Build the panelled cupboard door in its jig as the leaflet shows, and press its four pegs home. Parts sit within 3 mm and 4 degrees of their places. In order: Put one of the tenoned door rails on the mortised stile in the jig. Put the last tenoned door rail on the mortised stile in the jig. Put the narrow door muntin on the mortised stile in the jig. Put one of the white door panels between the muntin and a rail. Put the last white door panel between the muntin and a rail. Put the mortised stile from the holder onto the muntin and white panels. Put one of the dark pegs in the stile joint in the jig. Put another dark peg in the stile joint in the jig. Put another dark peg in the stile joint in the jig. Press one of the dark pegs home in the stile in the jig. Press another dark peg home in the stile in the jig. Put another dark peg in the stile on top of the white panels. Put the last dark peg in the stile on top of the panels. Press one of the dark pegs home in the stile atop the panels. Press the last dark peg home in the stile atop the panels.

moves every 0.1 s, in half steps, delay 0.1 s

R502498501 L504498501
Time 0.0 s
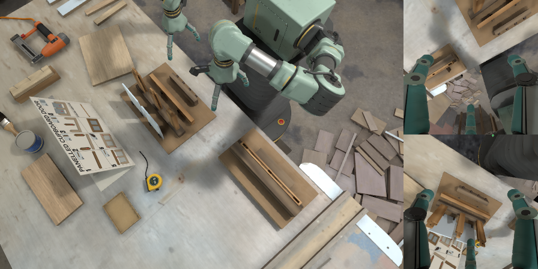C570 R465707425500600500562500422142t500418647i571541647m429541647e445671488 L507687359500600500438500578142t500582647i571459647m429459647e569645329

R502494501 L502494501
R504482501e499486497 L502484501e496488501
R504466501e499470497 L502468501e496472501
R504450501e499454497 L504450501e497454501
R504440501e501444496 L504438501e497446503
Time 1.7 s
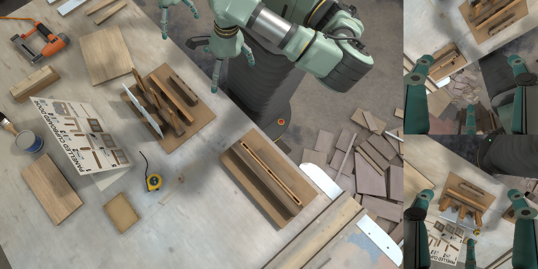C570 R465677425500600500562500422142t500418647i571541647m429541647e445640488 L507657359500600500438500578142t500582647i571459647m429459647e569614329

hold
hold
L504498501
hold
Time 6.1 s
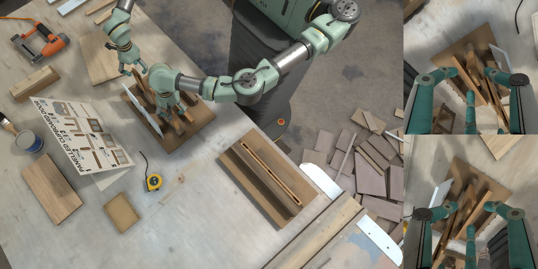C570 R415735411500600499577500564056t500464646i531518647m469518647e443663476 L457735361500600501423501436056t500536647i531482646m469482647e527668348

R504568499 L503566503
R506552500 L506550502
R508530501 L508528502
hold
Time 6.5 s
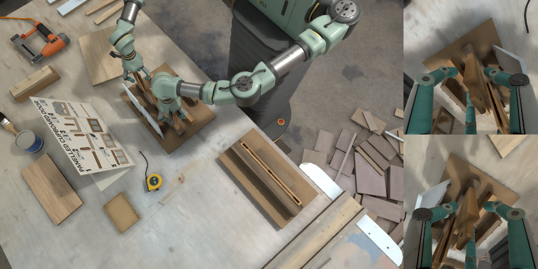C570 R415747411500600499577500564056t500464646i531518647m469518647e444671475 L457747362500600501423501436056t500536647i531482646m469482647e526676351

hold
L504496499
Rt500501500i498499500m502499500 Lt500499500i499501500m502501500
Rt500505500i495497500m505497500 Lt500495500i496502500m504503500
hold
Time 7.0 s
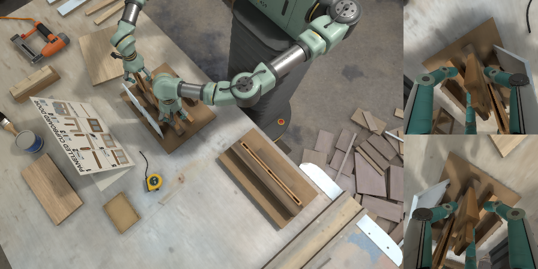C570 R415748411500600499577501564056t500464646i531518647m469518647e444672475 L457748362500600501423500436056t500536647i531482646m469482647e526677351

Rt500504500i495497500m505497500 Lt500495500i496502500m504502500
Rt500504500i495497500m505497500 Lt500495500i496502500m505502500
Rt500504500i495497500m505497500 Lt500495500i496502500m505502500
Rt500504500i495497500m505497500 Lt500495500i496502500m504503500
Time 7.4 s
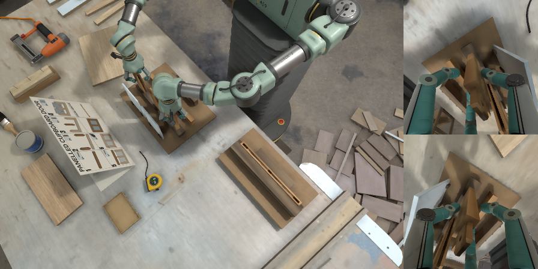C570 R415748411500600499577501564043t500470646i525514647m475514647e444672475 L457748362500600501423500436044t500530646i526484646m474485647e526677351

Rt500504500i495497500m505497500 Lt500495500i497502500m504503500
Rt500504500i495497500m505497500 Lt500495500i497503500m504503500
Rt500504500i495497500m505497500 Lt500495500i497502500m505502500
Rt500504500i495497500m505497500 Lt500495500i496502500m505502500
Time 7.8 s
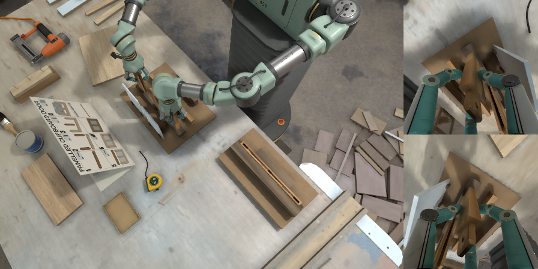C570 R415748411500600499577501564030t500475646i519511647m481511647e444672475 L457748362500600501423500436033t500524647i522487646m479488647e526677351

Rt500499500i495497500m505497500 Lt500501500i496502500m501500500
Rt500499500i500500499m505497500 Lt500499499i500501500m501502499
Ri501500499m506496499 Lt500492496i493505496m509507495
Rm506496499 Lt500484494i485509492m517511491
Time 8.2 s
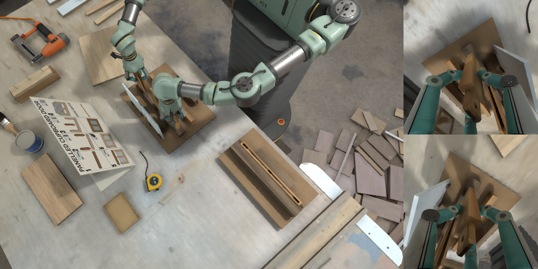C570 R415748411500600499577501564024t500475647i515509647m486509647e444672475 L457748362500600500423500436029t500523647i519488647m482488647e526677351

Rm506496499 Lt500481492i480512489m521513488
Rt500506498i494497498m506496497 Lt500482492i484511491
Rt500513495i486492493m512492492 Lt500481491i491511493m511513492
Rt500517493i483490490m515489488 Lt500482492i495511495m506513494
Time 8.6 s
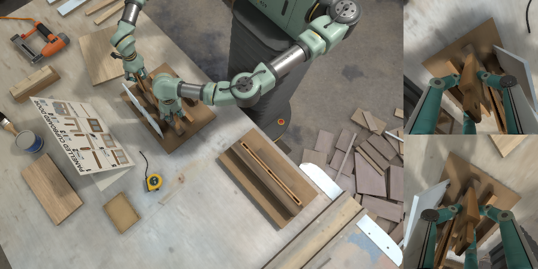C570 R415748411500600499577501564022t500474647i517509646m490507647e444672475 L457748362500600500423500436015t500521646i509490642m493490643e526677351

Rt500506498i496497498m505495497
Rt500498501i508502503m495500503
Rt500496501i510503503m494501503 Lt500481491i496512495m505514494
Rt500495500i510504502m493501502
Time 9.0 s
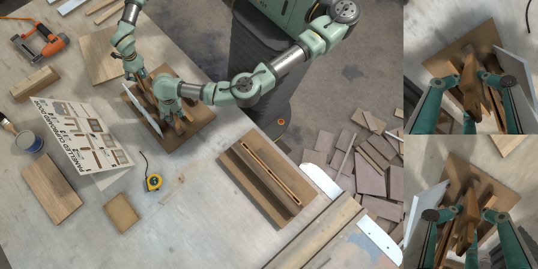C570 R415748411500600499577501564015t500475647i509508644m494507645e444672475 L457748362500600500423500436014t500521647i508490642m494491643e526677351

Rt500495500i507504501m494502501 Li497513495m505515494
Rt500491500i510506501m486507500
Rt500489500i513507501m480510500
R504496499t500494499m483508499 Lt500480490m503515494
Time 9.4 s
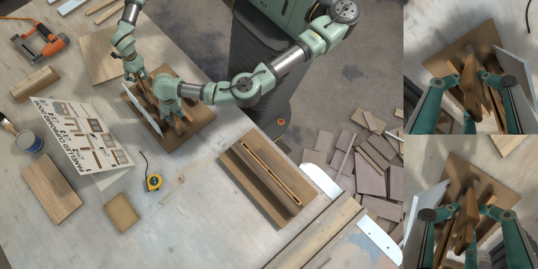C570 R415748411500600499577501564033t500468647i520512646m485510647e444672475 L457748362500600500423500436014t500521647i509491642m493491643e526677351

Rt500500499 Li498513496
hold
R504486501
R504470501 Li499513496m502515495
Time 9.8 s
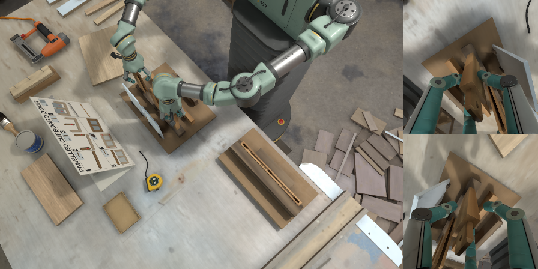C570 R415748411500600499577501564056t500463646i531518647m469518646e444672475 L457748362500600500423500436014t500522647i509491642m493491643e526677351

R506454502
R508446502
R506442502 Li500513496m501515495
R504440501
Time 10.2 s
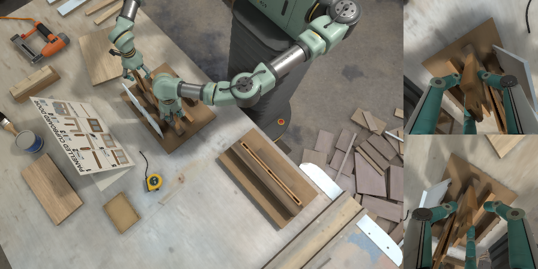C570 R416742411500600499577501564056t500464646i531518647m469518646e443668476 L457748362500600500423500436014t500522647i509492643m493492643e526677351

R503440499 Li501513497m500515496
R503440499
R503446497
R503452497
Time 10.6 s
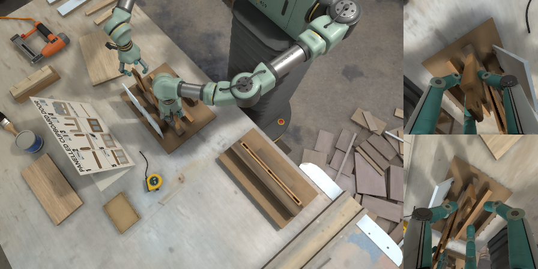C570 R415732411500600499577501564056t500464646i531518647m469518646e443662477 L457748362500600500423500436014t500522647i509492643m493492643e526677351

R504466499 Lt500478489m499515496
hold
hold
hold
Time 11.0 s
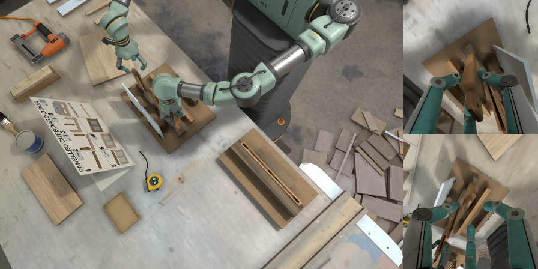C570 R415726411500600499577501564056t500464646i531518647m469518646e443658477 L457748362500600500423500436014t500522647i509492643m493492643e526677351

R502512501502500501500
R500528500
R502550501
R504564501
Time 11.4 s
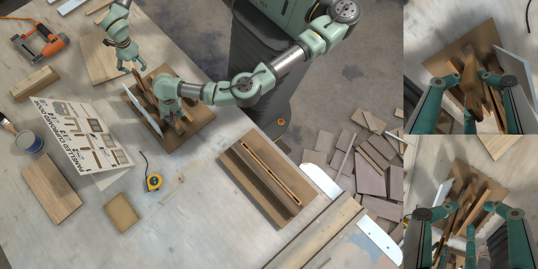C570 R415729411500600500577500564056t500464646i531518647m469518646e443659476 L457748362500600500423500436014t500522647i509492643m493492643e526677351

R506572502
R503572503
R503560503
R503544503
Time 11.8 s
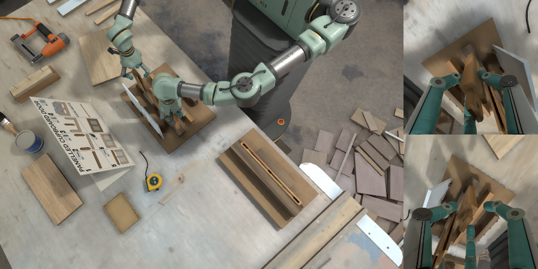C570 R415742411500600500577500564056t500464646i531518647m469518646e443667475 L457748362500600500423500436014t500522647i509492643m493492643e526677351

R504524501
hold
hold
hold
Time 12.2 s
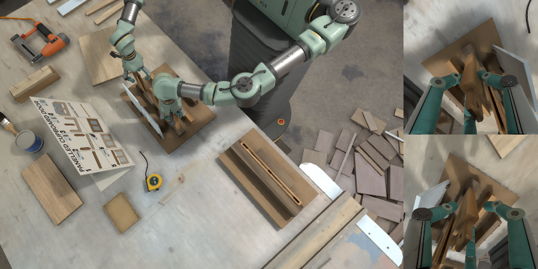C570 R415747411500600500577500564056t500464646i531518647m469518646e444670474 L457748362500600500423500436014t500522647i509492643m493492643e526677351

Rt500504500i495497500m504498500
hold
Rt500504500i495497500m504498500
Rt500504500i495497500m504498500
Rt500504500i495497500m504498500
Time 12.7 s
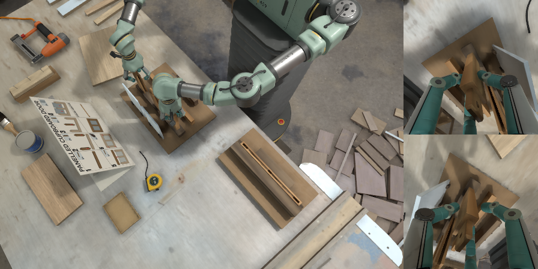C570 R415747411500600500577500564048t500468646i527515647m472516646e444670475 L457748362500600500423500436014t500522647i509492643m493492643e526677351

Rt500504500i495497500m504498500
Rt500504500i495497500m504498500
Rt500504500i495497500m504498500
Rt500504500i495497499m504498500
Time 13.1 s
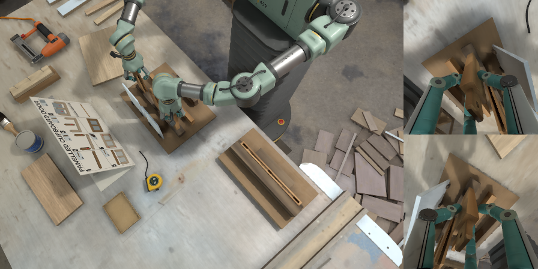C570 R415747411500600500577500564036t500473646i520512647m477514646e444670475 L457748362500600500423500436014t500522647i509492643m493492643e526677351

Rt500504500i495497499m504498500
Rt500504500i495497500m504497500
Rt500499500i501500500m504497500
Ri501500500m504497500
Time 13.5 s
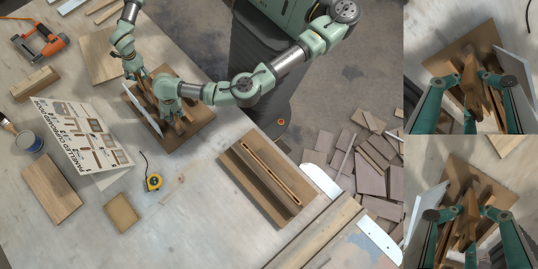C570 R415747411500600500577500564027t500476647i516510647m481511647e444670475 L457748362500600500423500436014t500522647i509492643m493492643e526677351

Rm504497500
Rm504497500
Rm505497500
Rm505497500
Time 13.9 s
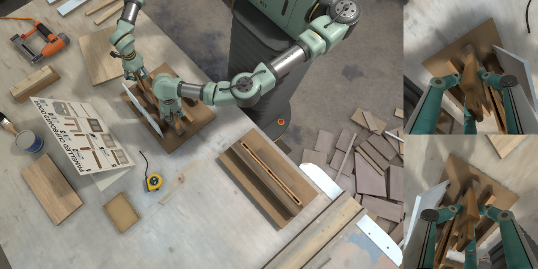C570 R415747411500600500577500564026t500474647i517510647m485509647e444670475 L457748362500600500423500436014t500522647i509492643m493492643e526677351

Rm505497500
Rt500496500i509505500m485508499
Rt500489500i514508500m476513498
Rt500489500
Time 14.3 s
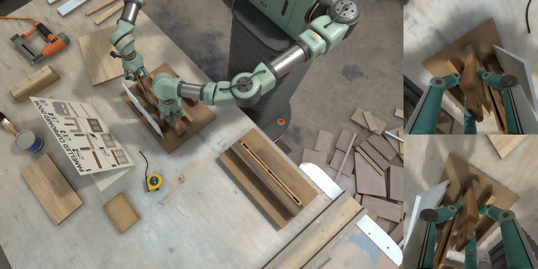C570 R415747411500600500577500564032t500472647i521512647m483510647e444670475 L457748362500600500423500436014t500522647i509492643m493492643e526677351

Rt500494500m490506500
hold
Rm502499501
R504488501m502499500
R501476503
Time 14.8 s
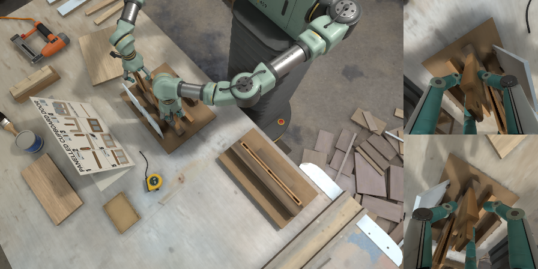C570 R415747411500600500577500564057t500463647i531518647m468519647e444670475 L457748362500600500423500436014t500522647i509492643m493492643e526677351

R501462503
R502450501
R504444499
R504440499
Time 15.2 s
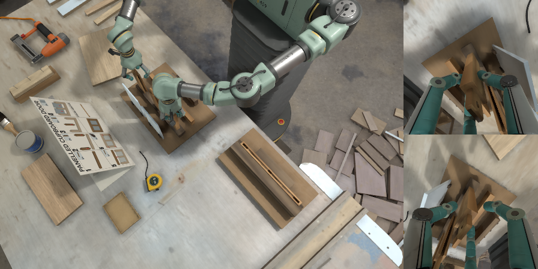C570 R415742411500600500577500564056t500463647i531518647m469518647e443667475 L457748362500600500423500436014t500522647i509492643m493492643e526677351

R504440501
R504440501
R504444501
R503450499
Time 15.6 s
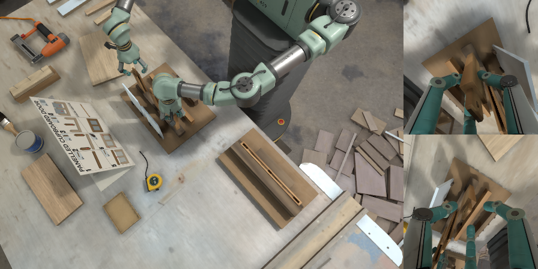C570 R415732411500600500577500564056t500463647i531518647m469518647e443661476 L457748362500600500423500436014t500522647i509492643m493492643e526677351

R503462497
R503478497
hold
hold
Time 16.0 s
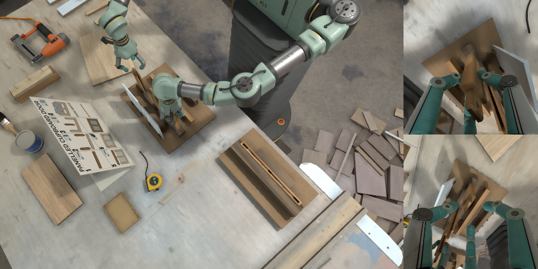C570 R415725411500600500577500564056t500463647i531518647m469518647e443657476 L457748362500600500423500436014t500522647i509492643m493492643e526677351

R504496501
hold
R506506502
R506522502
R507544504
R505558504
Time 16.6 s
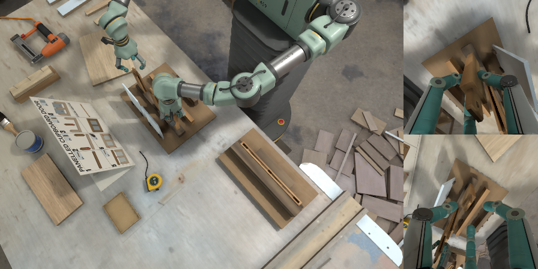C570 R415726411500600500577500564056t500463647i531518647m469518647e443658476 L457748362500600500423500436014t500522647i509492643m493492643e526677351

R505568504
R504570501
R504566499
R506558500
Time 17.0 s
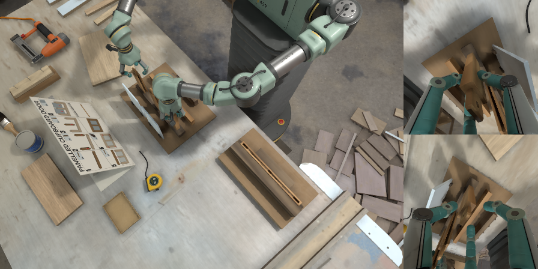C570 R415738412500600500577500564056t500463647i531518647m469518647e443665476 L457748362500600500423500436014t500522647i509492643m493492643e526677351

R504540499
R504520499
hold
hold
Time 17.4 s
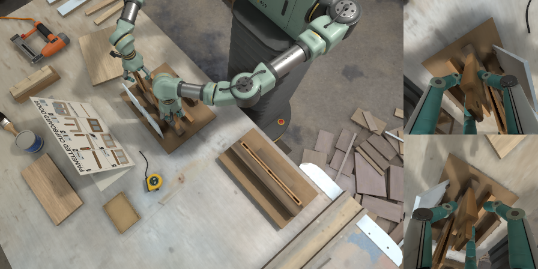C570 R415747412500600500577500564056t500463647i531518647m469518647e444670475 L457748362500600500423500436014t500522647i509492643m493492643e526677351

hold
Rt500505500i495497500m504497500
hold
Rt500505500m504497500
Rt500505500i495497500m504498500
